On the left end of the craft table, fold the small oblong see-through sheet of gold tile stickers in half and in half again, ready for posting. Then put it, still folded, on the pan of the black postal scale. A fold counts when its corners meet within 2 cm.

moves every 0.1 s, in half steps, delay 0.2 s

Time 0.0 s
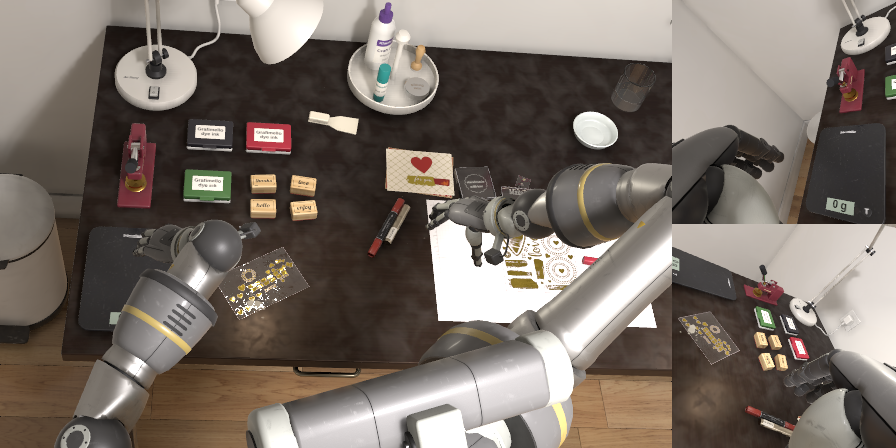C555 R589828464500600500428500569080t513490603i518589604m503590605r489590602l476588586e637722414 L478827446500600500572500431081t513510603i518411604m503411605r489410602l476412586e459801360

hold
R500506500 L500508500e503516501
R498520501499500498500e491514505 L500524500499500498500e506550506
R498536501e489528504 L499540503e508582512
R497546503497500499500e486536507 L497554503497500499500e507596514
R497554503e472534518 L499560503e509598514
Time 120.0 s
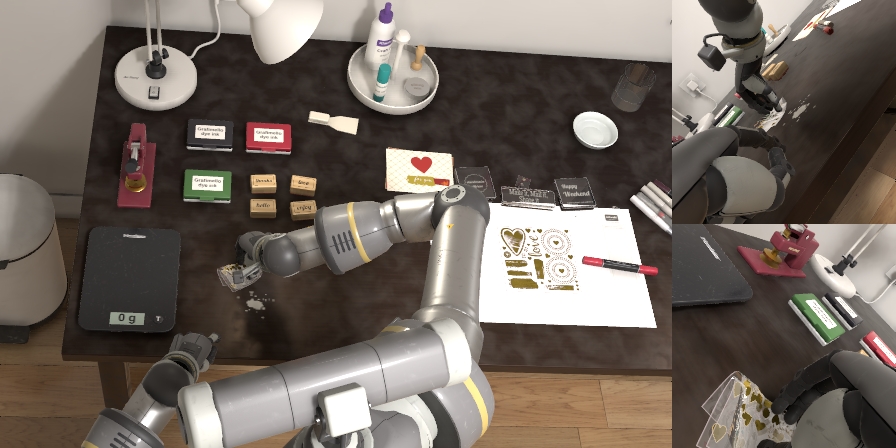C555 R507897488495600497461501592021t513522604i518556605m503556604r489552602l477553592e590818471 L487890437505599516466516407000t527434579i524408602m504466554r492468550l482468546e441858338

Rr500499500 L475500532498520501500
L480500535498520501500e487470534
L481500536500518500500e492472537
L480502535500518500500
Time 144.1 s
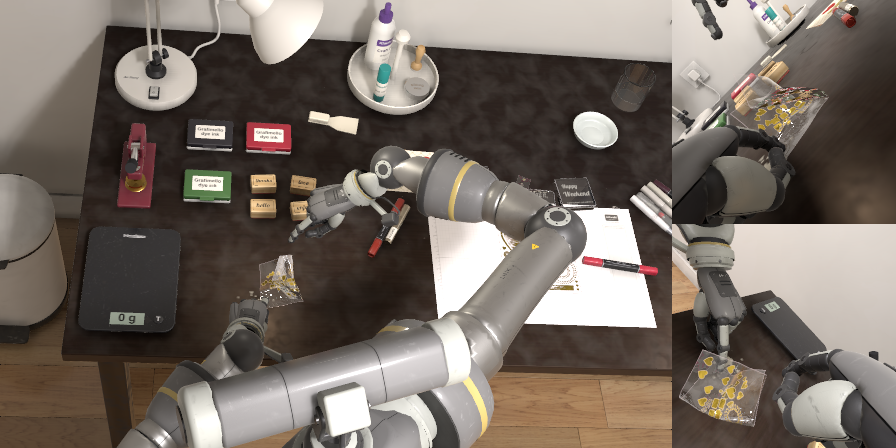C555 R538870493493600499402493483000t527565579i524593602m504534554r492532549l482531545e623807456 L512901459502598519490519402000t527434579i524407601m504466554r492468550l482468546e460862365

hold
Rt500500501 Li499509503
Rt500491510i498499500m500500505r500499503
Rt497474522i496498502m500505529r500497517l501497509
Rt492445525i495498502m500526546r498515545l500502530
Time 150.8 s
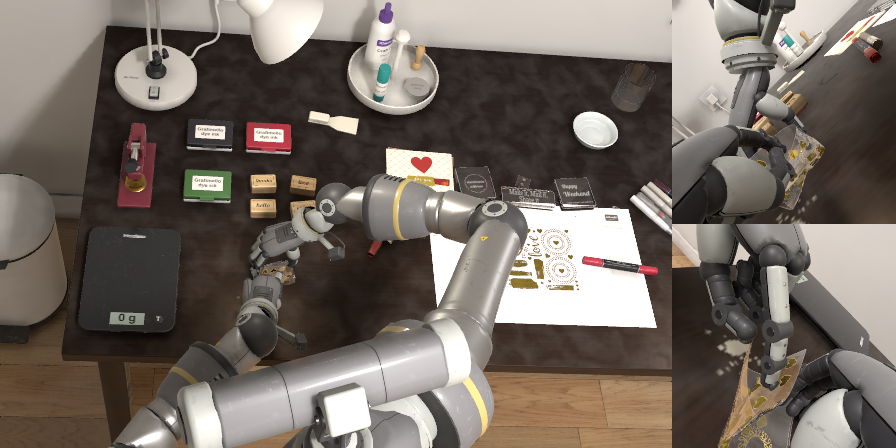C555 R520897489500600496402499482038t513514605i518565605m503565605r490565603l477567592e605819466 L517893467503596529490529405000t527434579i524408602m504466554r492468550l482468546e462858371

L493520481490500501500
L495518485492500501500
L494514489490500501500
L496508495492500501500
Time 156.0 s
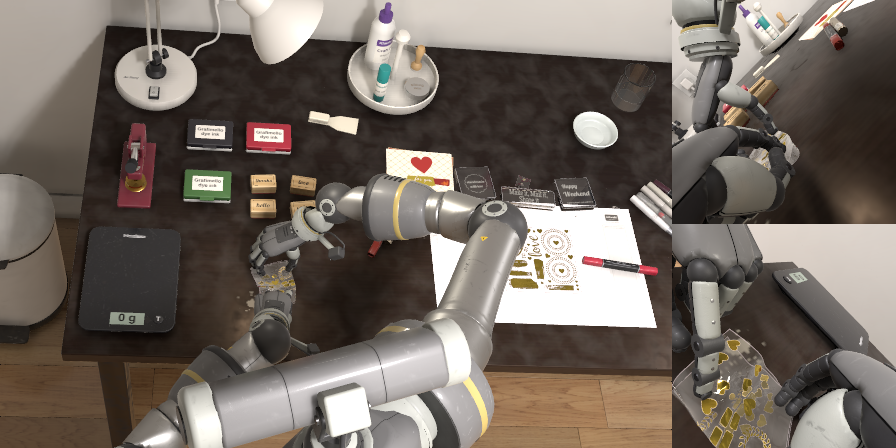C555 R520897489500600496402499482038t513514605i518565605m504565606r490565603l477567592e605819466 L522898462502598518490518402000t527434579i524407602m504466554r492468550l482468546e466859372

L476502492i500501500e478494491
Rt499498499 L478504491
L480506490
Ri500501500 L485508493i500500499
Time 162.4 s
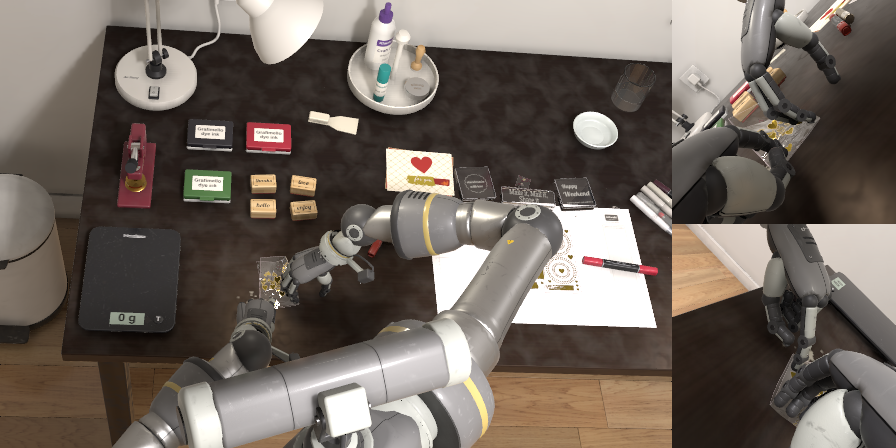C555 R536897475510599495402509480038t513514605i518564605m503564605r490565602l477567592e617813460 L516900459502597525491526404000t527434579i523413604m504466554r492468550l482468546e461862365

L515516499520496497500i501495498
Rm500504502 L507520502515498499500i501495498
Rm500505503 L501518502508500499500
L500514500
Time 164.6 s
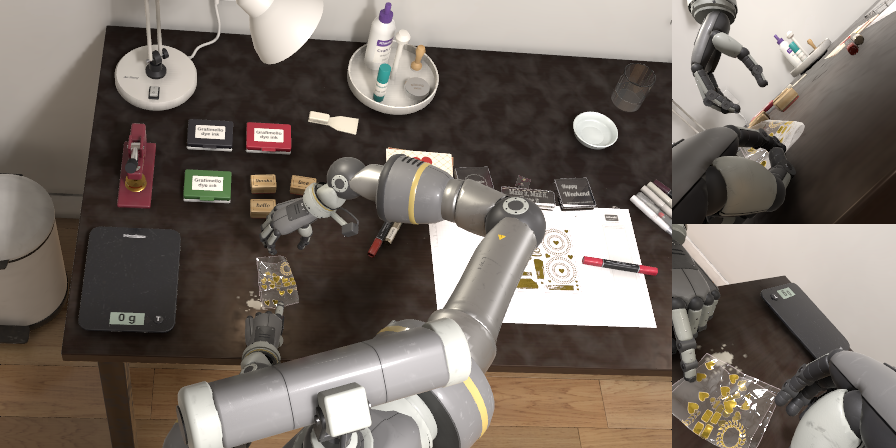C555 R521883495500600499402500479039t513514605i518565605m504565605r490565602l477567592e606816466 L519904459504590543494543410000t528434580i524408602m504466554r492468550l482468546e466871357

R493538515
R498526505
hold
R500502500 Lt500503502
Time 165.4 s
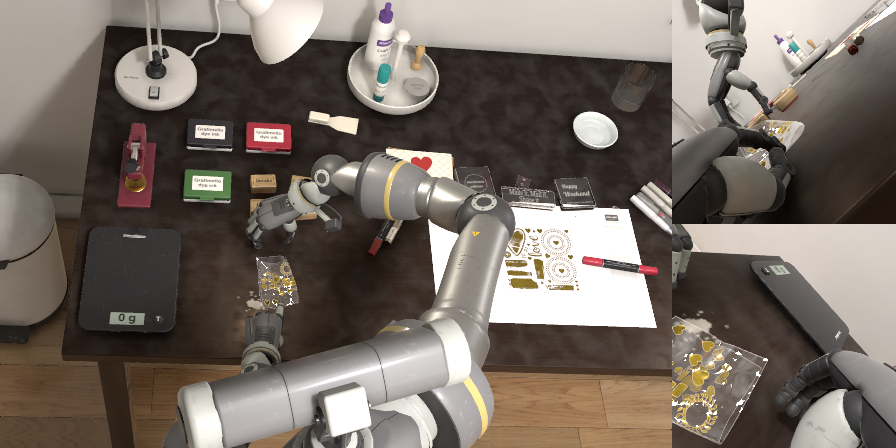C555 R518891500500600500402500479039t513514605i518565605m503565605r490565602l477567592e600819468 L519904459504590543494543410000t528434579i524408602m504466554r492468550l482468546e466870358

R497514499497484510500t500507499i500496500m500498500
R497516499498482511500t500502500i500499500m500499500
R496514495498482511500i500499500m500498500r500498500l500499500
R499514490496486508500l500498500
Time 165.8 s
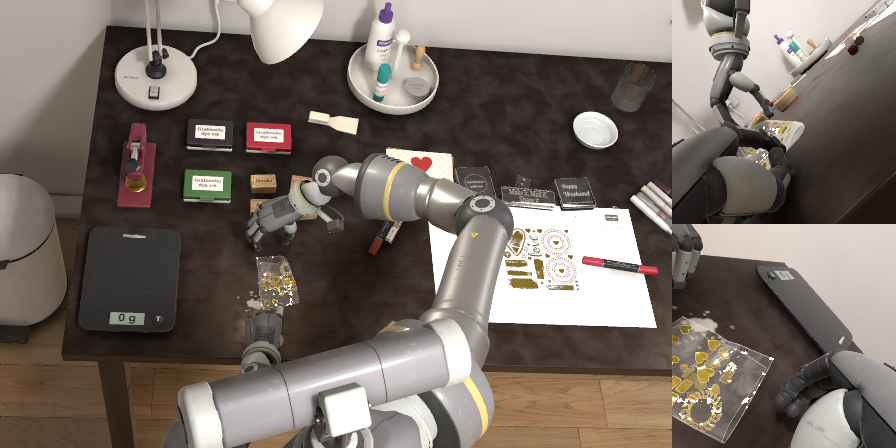C555 R517894500494600498405494470032t513518604i518563605m504564605r490565602l477566592e599821468 L519904459504590543494543410000t527435579i524408602m504466554r492468550l482468546e466870358

R499516485498490505500i500499500
R500510481499494504500
R503502480499500503500 Lt499503503
R505494483500504500500
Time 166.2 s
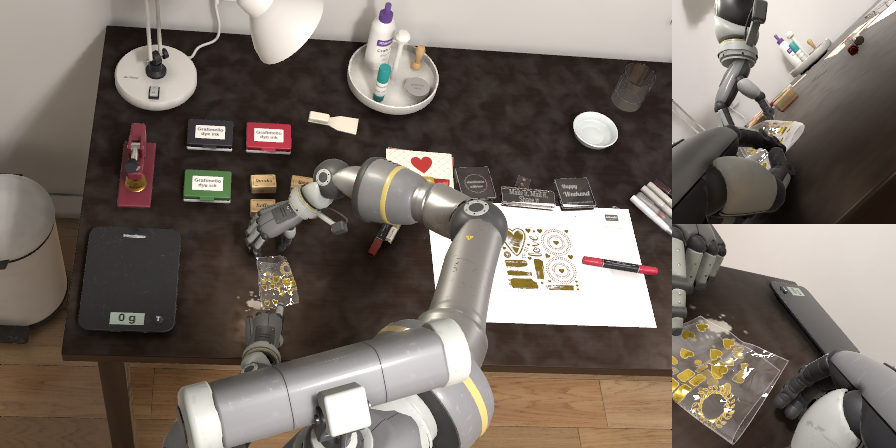C555 R517896497490599496408489463033t513516605i518562605m504562605r490563602l477564592e598823468 L519904459504590543494543410000t527434579i524408602m504466554r492468550l482468546e466870358

R505490483501508497500
R504486482500510494500
R503484480502508493500 Lt500502504
R501484478504508492500
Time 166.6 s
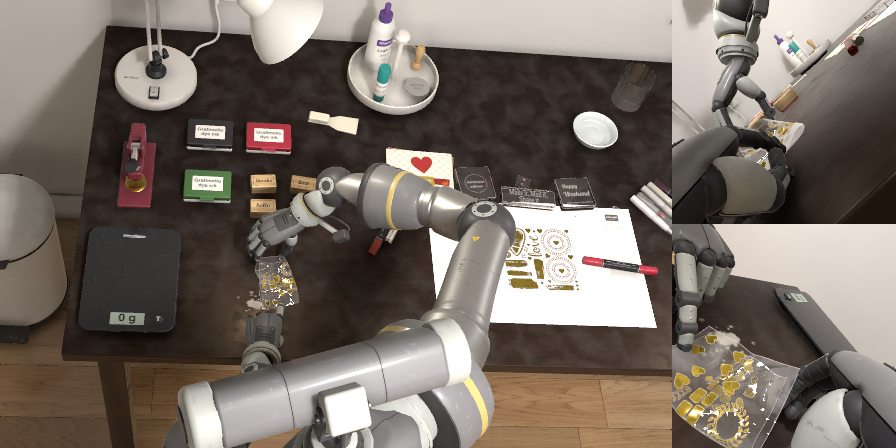C555 R518895493491599497406490466033t513516605i518562605m504562605r490563602l477564592e602821467 L520904459504590543494543410000t527435579i524408602m504466554r492468550l482468546e466870358

R503484478503510490500
R503486478501510491500
R505490477502508493500
R502494487501504496500
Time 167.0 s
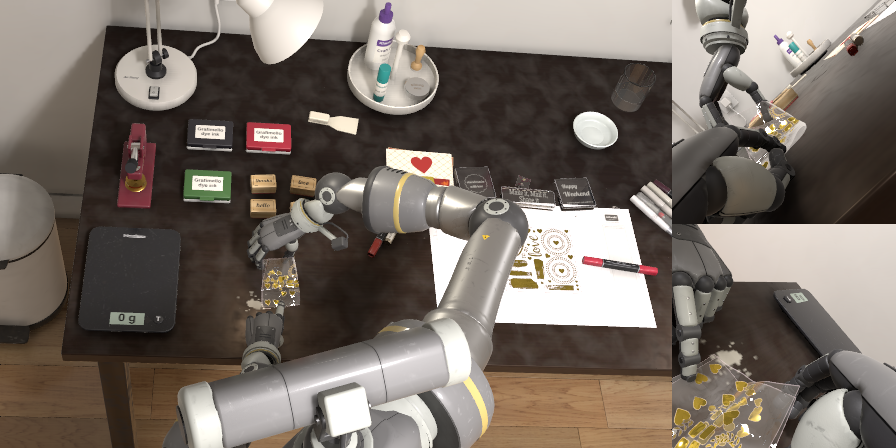C555 R519890487498600499403498474033t513516605i518562605m504562605r490563602l477564592e606817466 L520904459504590543494543410000t527434580i524408602m504466554r492468550l482468546e466870358

R501498496 Lt501503502
R500502500500500500500
hold
hold
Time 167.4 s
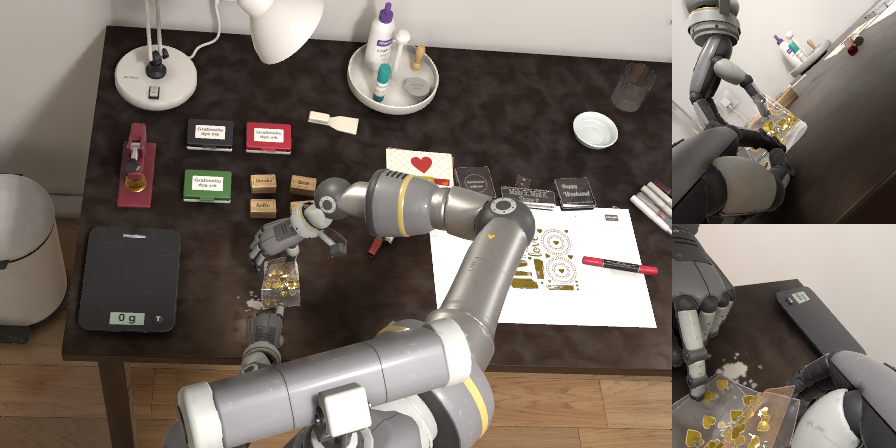C555 R519890486499600500403499476033t513516605i518562605m504562605r490563602l477564592e607816465 L520904459504590543494543410000t527434579i525408602m504466554r492468550l482468546e466870358

R501504510503502503500 Lt500503502i499502500
R504510522506504504500
R507512532505504507500
R508514535501504508500
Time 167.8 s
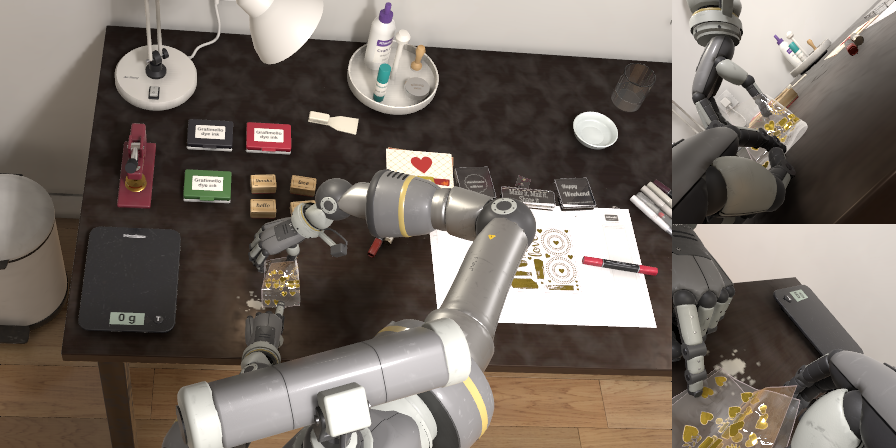C555 R520891489497600503403498478033t513516605i518562605m504562605r490563602l477564592e607816465 L520904459504590543494543410000t527434579i524408601m504466554r492468550l482468546e466870358

R507512538498504507500 Li500502501
R504510535498502505500
R501506527499500504500 Lt501503504
R502504518499500504500
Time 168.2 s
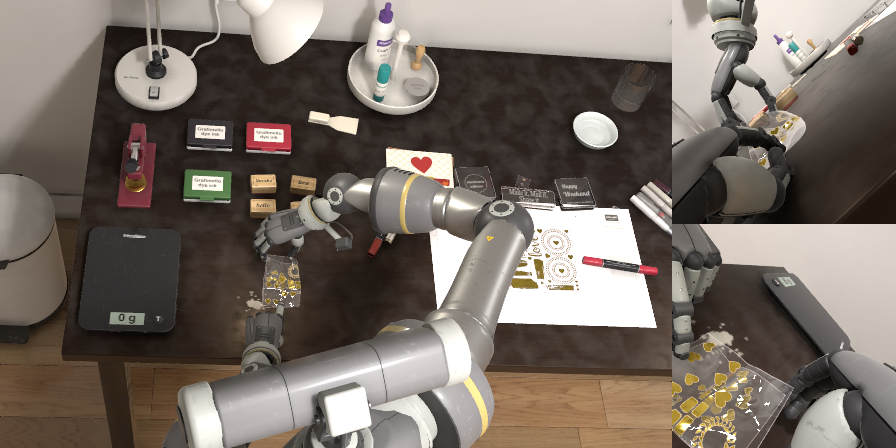C555 R521893496493600502402493480033t513516605i518562605m504562605r490563602l477564592e606819465 L520904459504590543494543410000t527434578i524408601m504466554r492468550l482468546e466870358

R501502510
Li500501501
hold
hold
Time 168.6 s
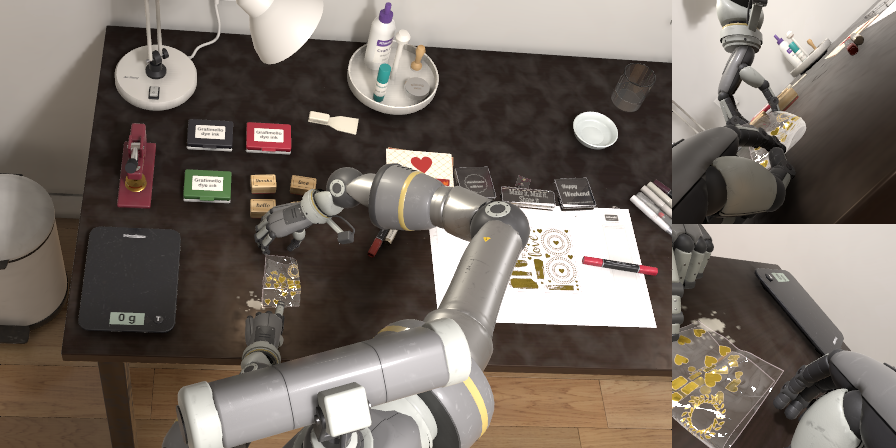C555 R521893498491600502403491480033t513516605i518562605m504562605r490563602l477564592e606819466 L519904459504590543494543410000t528434579i524408602m504466554r492468550l482468546e466870358

Li499502501
R502502499499502504500t500502500i500499500r500498500l500498500
R507506495498510513500t500506499i500497500m500498500
R513508493498518520500t500501500i500499500m500499500
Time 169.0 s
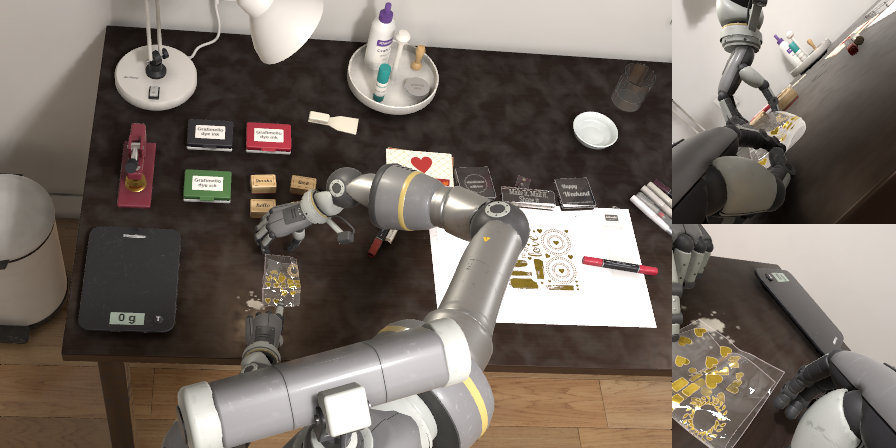C555 R521893498489599501403490480033t513517605i517562605m504562605r490562602l477564592e606819465 L519904459504590543494543410000t528434579i524407602m504466554r492468550l482468546e466870358

R513508493499520522500m500499500
R510508492501518521500t500498500
R507508489499510515500 Lt500503503
R505504490499502509500 Li500503501
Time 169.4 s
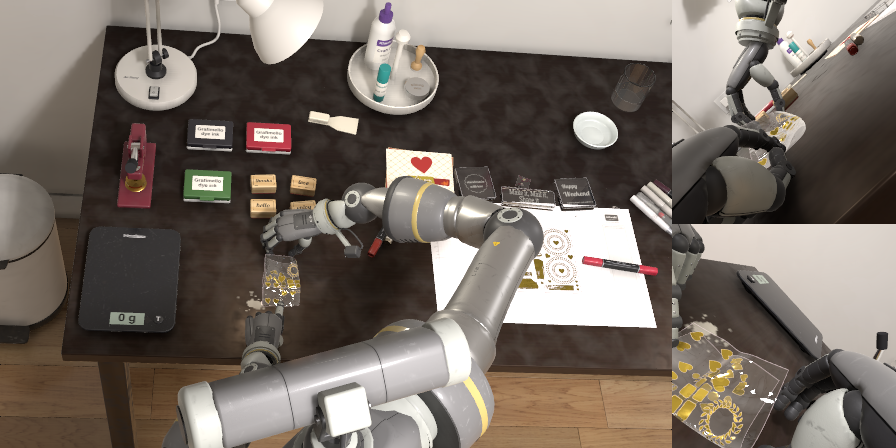C555 R523895496474597504403475494030t513518604i518561605m504561605r490561602l477562592e612819462 L519904459504590543494543410000t528434579i524407602m504466554r492468550l482468546e466870358

R501500491
R499496490499500498500
R499490490499500492500
R499484490500500487500
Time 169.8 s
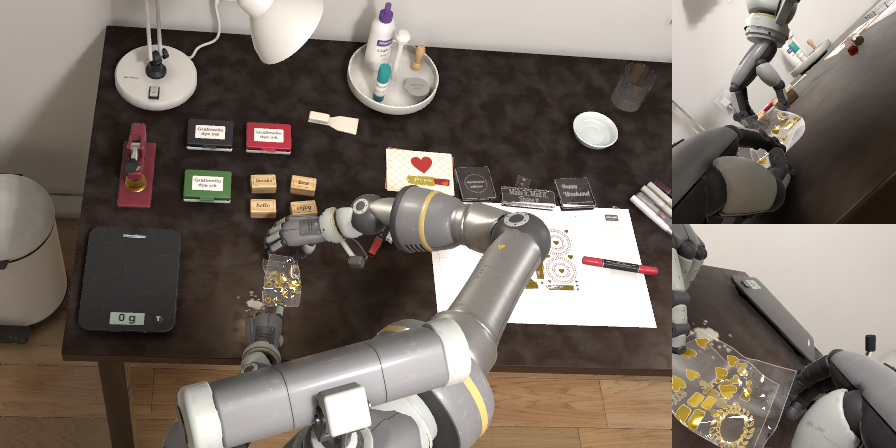C555 R523895494472596503404472495030t512518604i517561605m504561605r490561602l477562592e614819461 L519904459504590543494543410000t527434579i524408602m504466554r492468550l482468546e466870358

R498480488501500485500
R498478488500500483500
R499478485500500483500t501501501
R498480484500500483500t500501500
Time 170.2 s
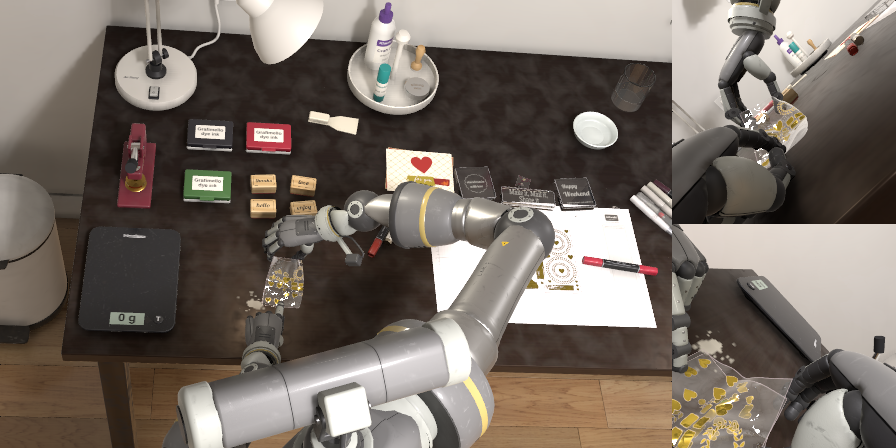C555 R523891492482598504402482495030t512518604i517561605m504561605r490561602l477562592e615815461 L519904459504590543494543410000t527434579i524408602m504466554r492468550l482468546e466870358

R500482481500500483500
R499484479502500487500
R500488477500500489500
R500492475501500491500t500499500
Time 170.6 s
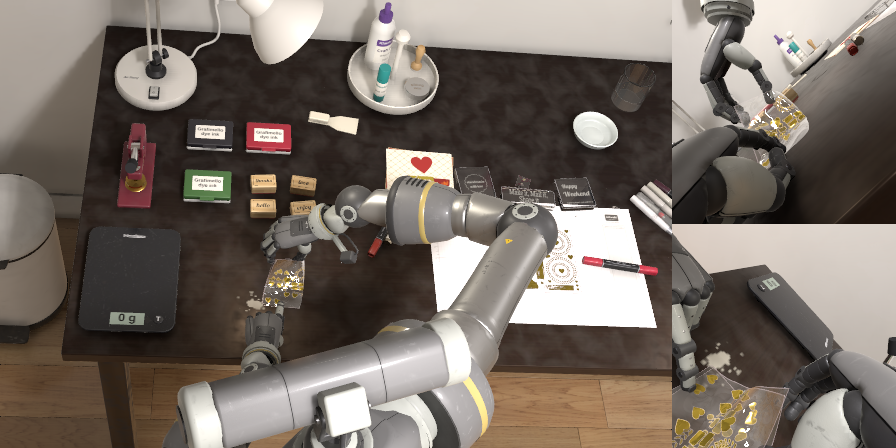C555 R524886487495600505400495495029t512519604i517561605m504561605r490561602l477562592e615813461 L519904459504590543494543410000t527434579i524408602m504466554r492468550l482468546e466870358

R500496475500500494500
R499500479499500496500
hold
R501502497
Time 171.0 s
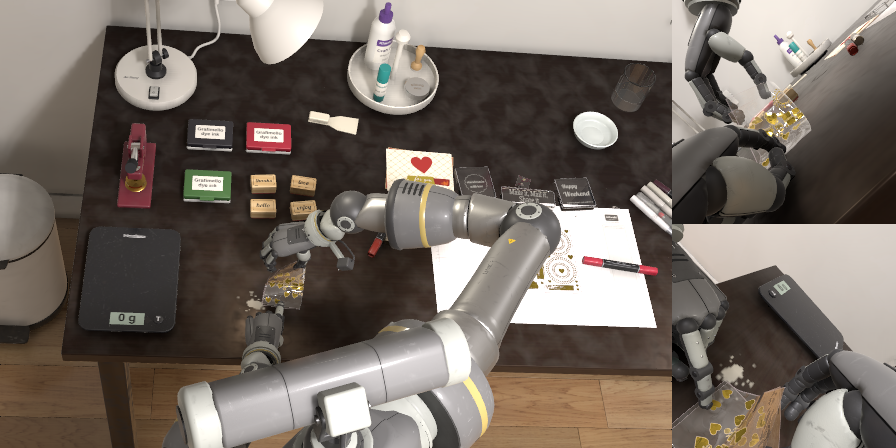C555 R524885482499600505400499495030t512518604i517561605m504561605r490561602l477562592e616812461 L519904459504590543494543410000t527434579i524408602m504466554r492468550l482468546e466870358

hold
Li500502500
R499500503501498497500
R498500511502492493500e486496509 Lt500504503
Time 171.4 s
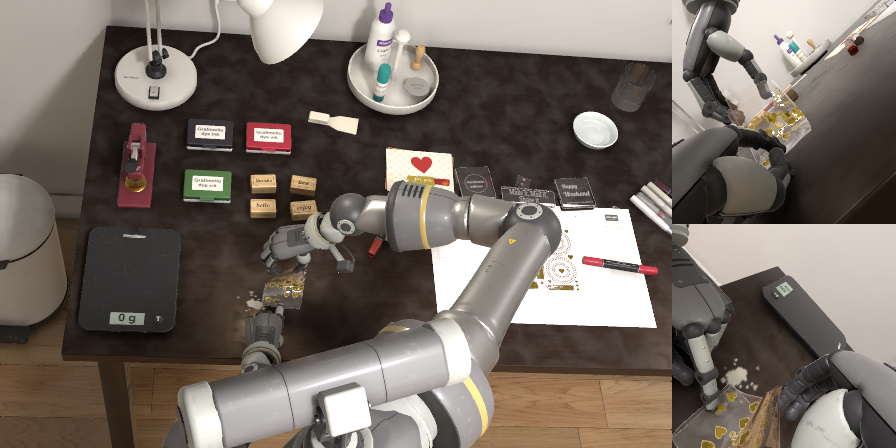C555 R524885482499600505400500494030t512518604i517561605m504561605r490561602l477562592e616812461 L519904459504590543494543410000t527434579i524408602m504466554r492468550l482468546e466870358

R496500518500484489500 Li500502501
R496502525501476491500
R499508528500470494500
R497510529498468501500 Lt500503504
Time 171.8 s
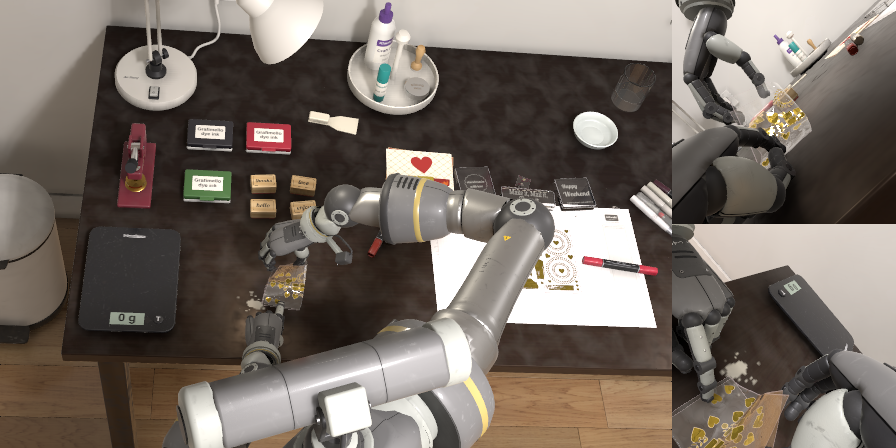C555 R524886486505600506402506480030t512518604i517561605m504561605r490561602l477562592e612812463 L520904459504590543494543410000t527435579i524408602m504466554r492468550l482468546e466870358

R499512526498470507500
R501514521497476510500
R500512517495482510500
R501510515495484510500
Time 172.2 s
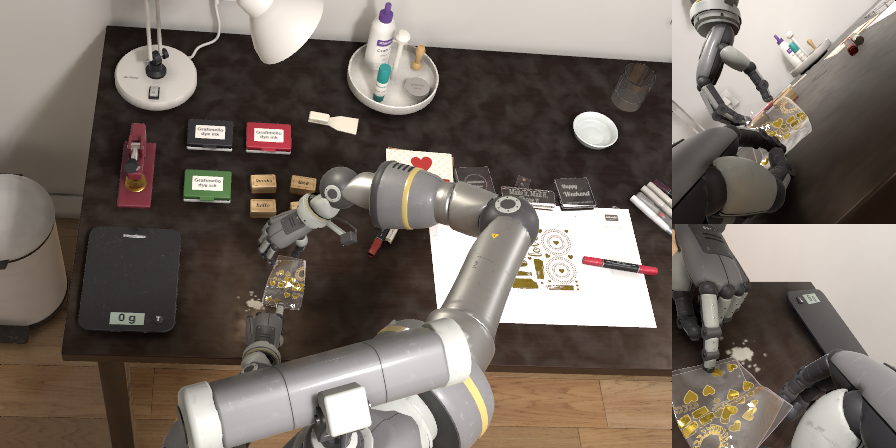C555 R523888491499600504408500460030t512518604i517561605m504561605r490561602l477562592e607815465 L520904459504590543494543410000t527435579i524408602m504466554r492468550l482468546e466870358

R500510513496484512500
R500510511496484512500
R499510509494486513500
R499510509492486513500
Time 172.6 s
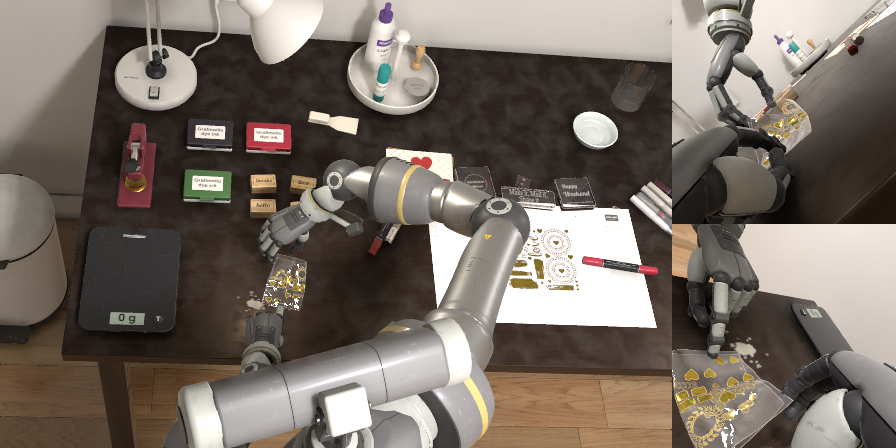C555 R523890493490600501413492451030t512518604i517561605m504561605r490561602l477562592e605818466 L520904459504590543494543410000t527435579i524408602m504466554r492468550l482468546e466870358

R501510508490484514500
R502510506487484517500 Li500501501
R499508504484488521500
R499506504489494512500
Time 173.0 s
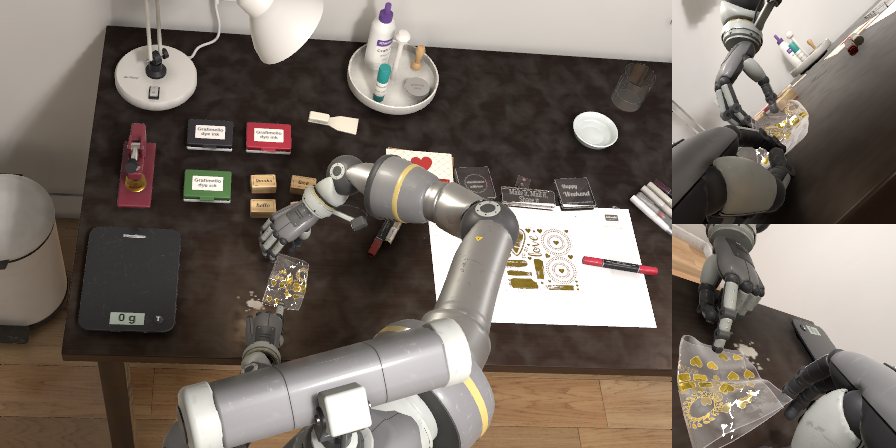C555 R523892494479597491421478442030t512518604i517561605m504561605r490561602l477562592e601823467 L520904459504590543494543410000t527435579i524408602m504466554r492468550l482468546e466870358

R501502502497498503500
hold
Li500502500
R498502501500502500500 Li500503500
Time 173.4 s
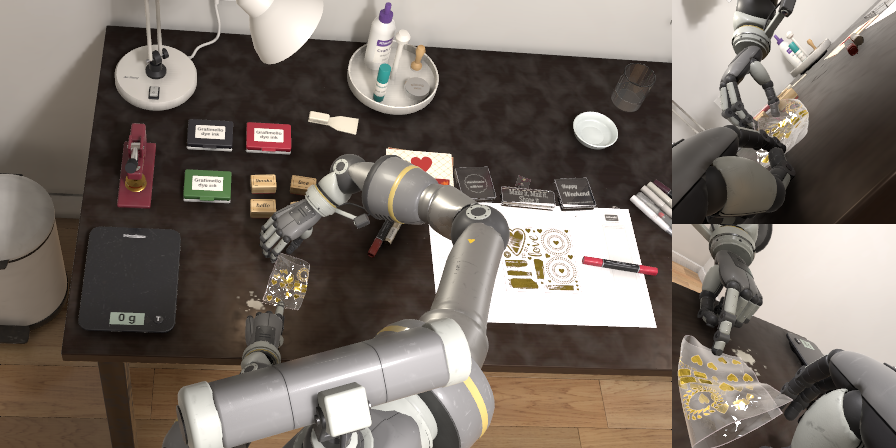C555 R523892494474595486425470441030t512518604i517561605m504561605r490561602l477562592e599825467 L520904459504590543494543410000t527435579i524407602m504466554r492468550l482468546e466870358

R491504505501512496500
R489504510501522491500e507486502
R495506517505528490500 Lt501503504
R508508523507532489500
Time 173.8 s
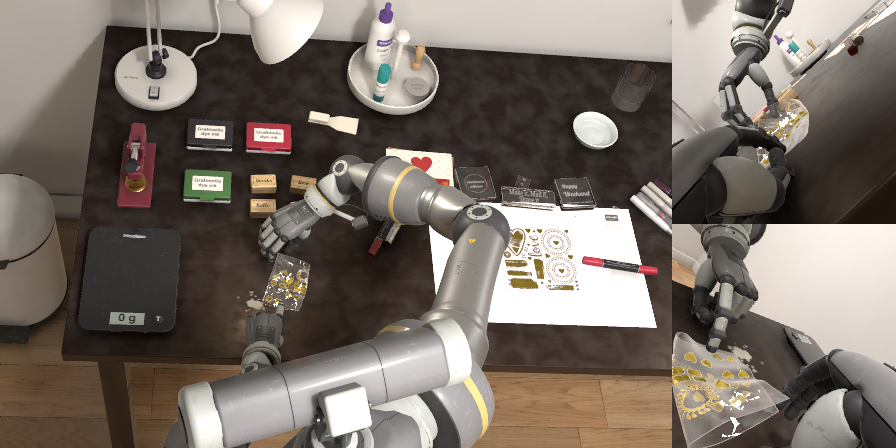C555 R521893495476596488419473448030t512518604i517561605m504561605r490561602l477562592e600824467 L520904459504590543494543410000t527434579i524408602m504466554r492468550l482468546e466870358

R522510520505532490500
R530512513503532490500
R530510500502532493500 Lt500503503i499501501
R527504493501528496500
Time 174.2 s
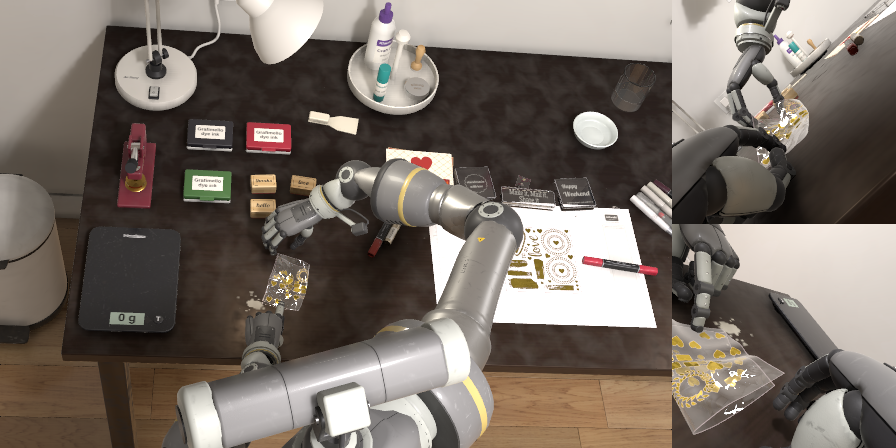C555 R525895500482598497407482469030t512518604i517561605m504561605r490561602l477562592e606820465 L519904459504590543494543410000t528434580i525408601m504466554r492468550l482468546e466870358

R515502495502516499500
R504502499
hold
Lt500503502i500502501
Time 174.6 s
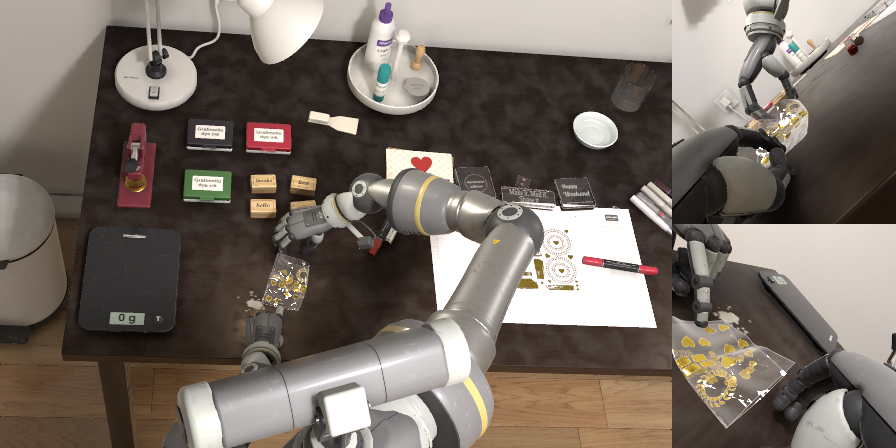C555 R529895499483599501403484481030t512518604i517561605m504561605r490561602l477562592e611818463 L520904459504590543494543410000t527434580i524408602m504466554r492468550l482468546e466870358

R500500500498500501500
R499500492499500503500
R499498485498500507500
R501496485498502513500
R499494485497504516500
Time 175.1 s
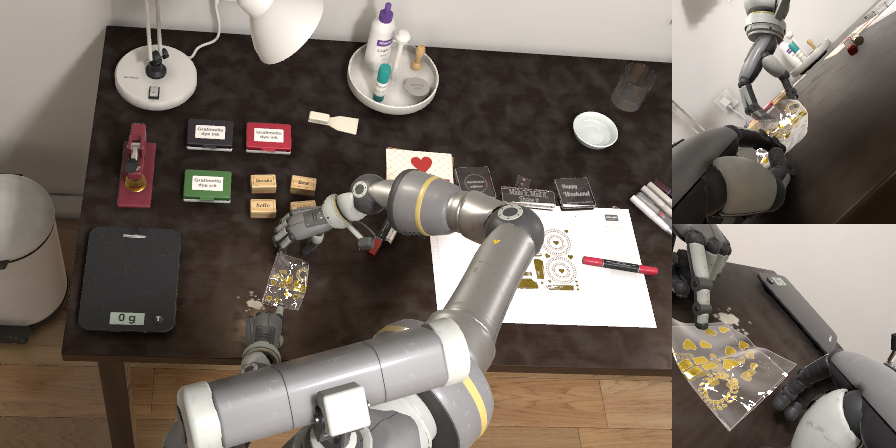C555 R529895497481598500404481481030t512518604i517561605m504561605r490561602l477562592e612818463 L520904459504590543494543410000t527434579i524407602m504466554r492468550l482468546e466871358

R499492485496510518500
R497490486498516518500 Lt500503504
R499490485500522511500
R500490487499526504500
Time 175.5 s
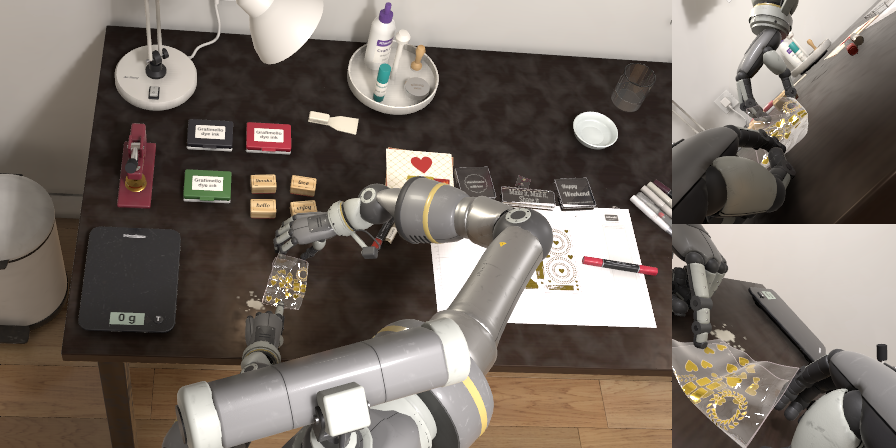C555 R528893494470595499406470488030t512518604i517561605m504561605r490561602l477562592e616817460 L520904459504590543494543410000t527434579i524407602m504466554r492468550l482468546e466871358

R498492488499530496500
R496494489498528488500
R495492491498520488500
R494492494499512490500
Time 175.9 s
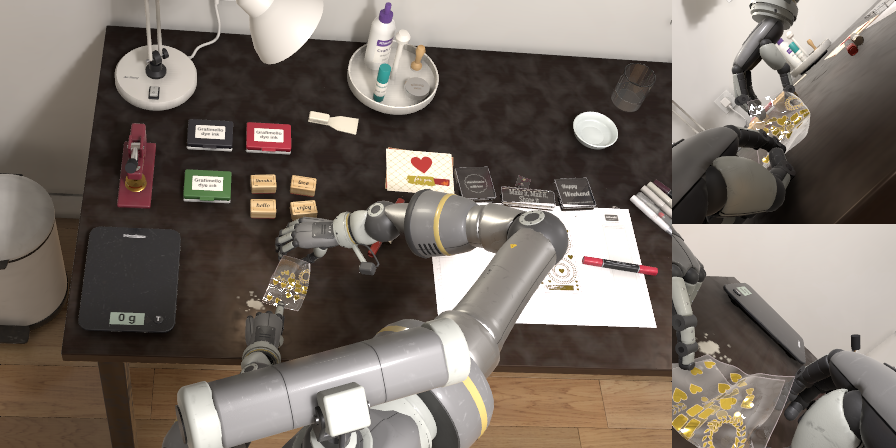C555 R528891491470595505405470507030t512518604i517561605m504561605r490561602l477562592e620813458 L520904459504590543494543410000t527434580i524408602m504466554r492468550l482468546e466871358

R496494495498508488500 Li500503501
R497496499499506490500
Lt501504503
R500500500
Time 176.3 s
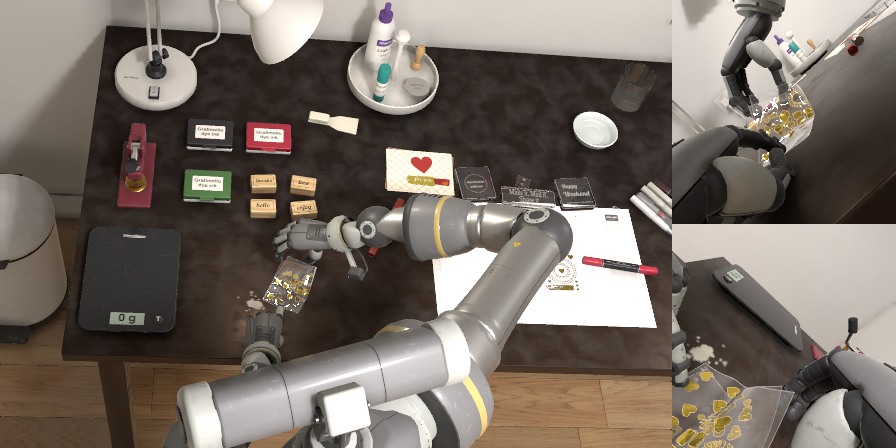C555 R527890490479598507404479517030t512518604i517561605m504561605r490561602l477562592e620811458 L520904459504590543494543410000t527434580i524408602m504466554r492468550l482468546e466871358

hold
hold
R499500498499508496500t500502500i500498500m500498500r500498500l500498500
R497500497497514492500t501504500i500497500m500499500r500495500l500495500 Lt500503503
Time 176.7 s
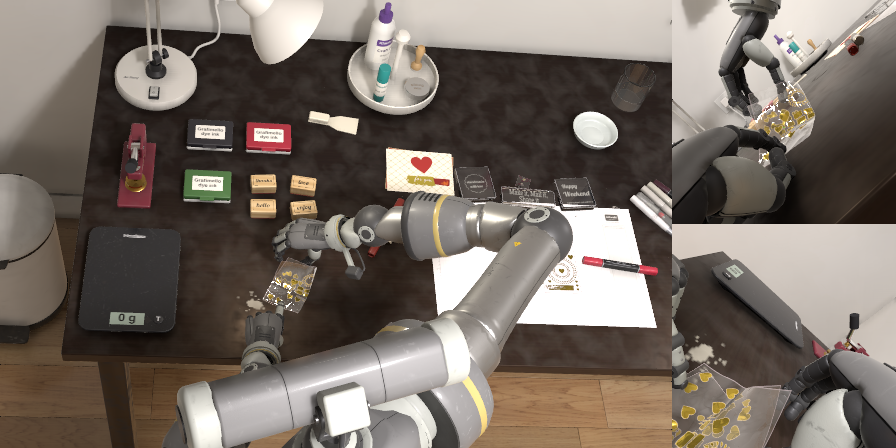C555 R527889490480598507404479517030t512518604i517561605m504561605r490561602l477562592e620811458 L519904459504590543494543410000t528435579i524408602m504466554r492468550l482468546e466870358

R497498499497518491500t500502500i500498500m500498500r500499500l500499500
R497498499497520491500t500503500i500498500r500497500l500497500 Li499502500
R499494496496524489500t500500501r500499500l500499500
R495490493495528485500t500503500i500496500m500496500r500497500l500497500
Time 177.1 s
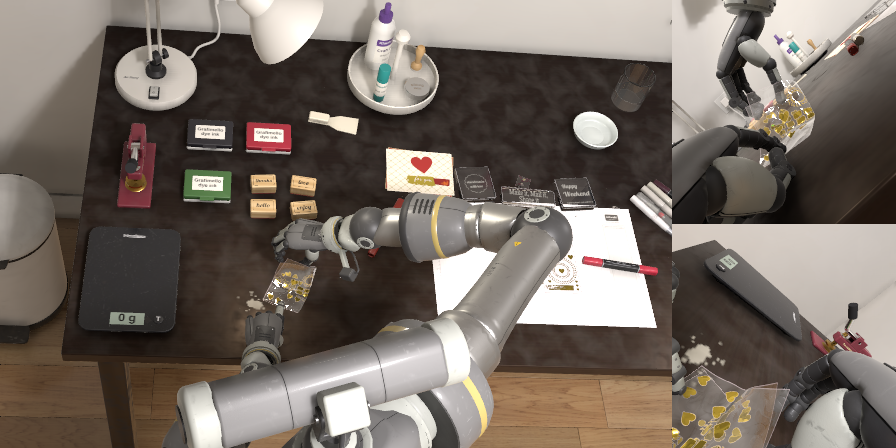C555 R527889489487599507405486529025t512521604i517558605m504559605r490558602l476559592e620811458 L519904459504590543494543410000t528435579i524408602m504466554r492468550l482468546e466870358

R494488489494522483500i500498500m500499500r500495500l501495500 Lt500502503
R493488486494514483500t501508498i500495499m500497499r500495500l501495500 Li500502501
R491490482493504486500t500503500i500498500m500498500r500499500l500499500
R488494479493494487500t500502500m500499500r500498500l500499500
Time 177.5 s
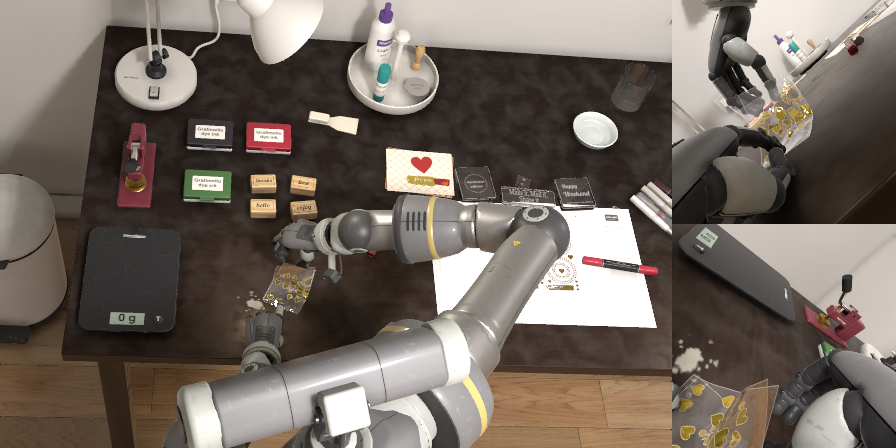C555 R527887487499600504410497544020t513523604i517555605m504557605r490554602l477555592e618812460 L520904459504590543494543410000t527434579i524408602m504466554r492468550l482468546e466870358

R488498477495490493500t500498501r500502500l500502500
R489500476499490498500t500499500m500499500
R495502485
Li501502501
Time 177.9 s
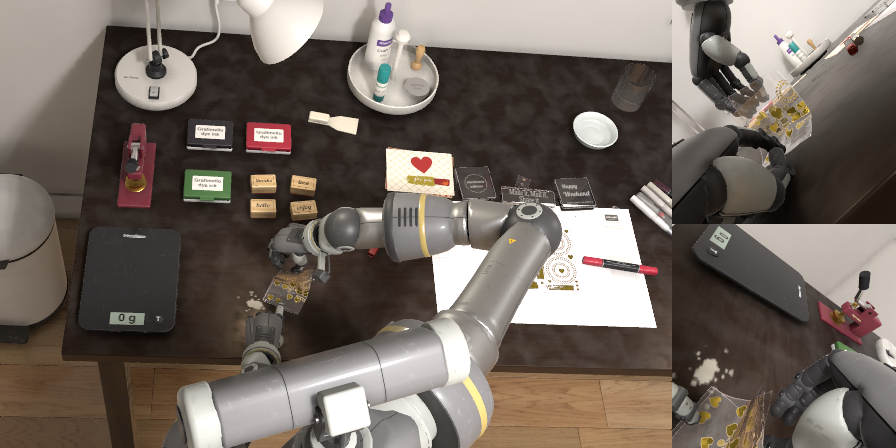C555 R524886482506600501409505540016t513525604i517554605m504555605r490553602l477555592e616812461 L520904459504590543494543410000t527434579i524408602m504466554r492468550l482468546e466871358

hold
hold
hold
R497506492507498502500
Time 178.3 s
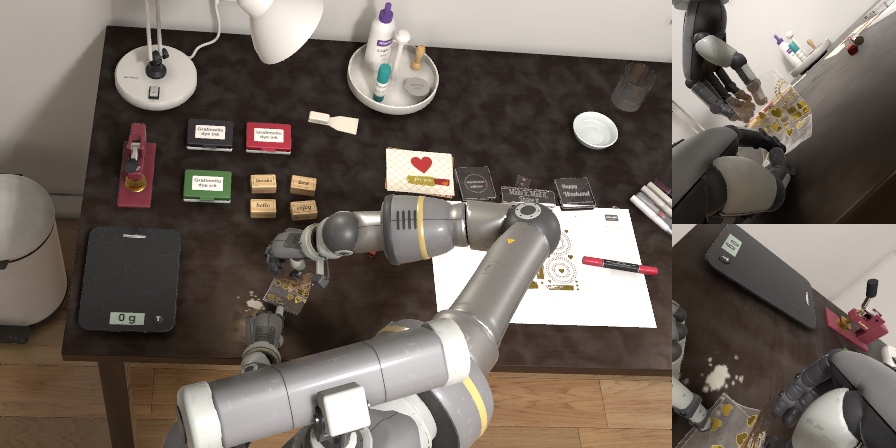C555 R524886481506600501408505539016t513525604i517554605m504554605r490554602l477556592e616813461 L520904459504590543494543410000t527434579i525408602m504466554r492468550l482468546e466871358

R492510484513496506500 Li500502501
R492512484513496512500
R497516491510496516500
R499516498506494517500
